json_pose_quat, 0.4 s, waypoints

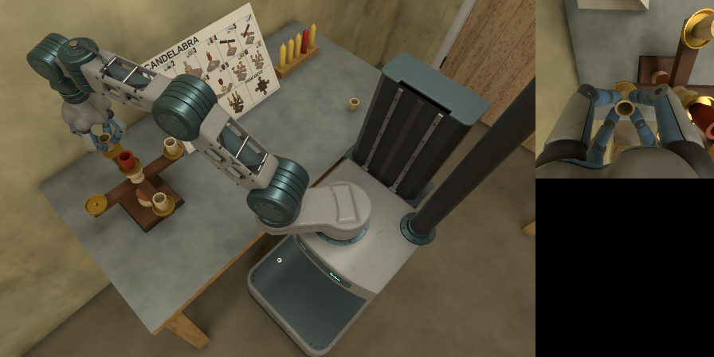R 381 -548 197, 0 0 -100, 68 73 0, 25, tips 0 -22 156, 22 0 157, 0 22 157, -22 0 157. Base. Camera 476 146 938, -37 -36 -86, -72 70 1
{"arm": {"position": [0.381, -0.548, 0.197], "rotation": [0.000, -0.365, -0.931, -0.002], "gripper": 0.025, "thumb": [0.000, -0.022, 0.156], "index": [0.022, 0.000, 0.157], "middle": [0.000, 0.022, 0.157], "ring": [-0.022, 0.000, 0.157]}, "base": [0.000, 0.000, 0.000]}

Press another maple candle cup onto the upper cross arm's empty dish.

{"arm": {"position": [0.380, -0.548, 0.187], "rotation": [-0.001, -0.366, -0.931, -0.003], "gripper": 0.006, "thumb": [0.000, -0.001, 0.146], "index": [-0.012, 0.001, 0.134], "middle": [-0.002, -0.014, 0.134], "ring": [0.013, 0.001, 0.134]}, "base": [0.001, 0.000, -0.001]}
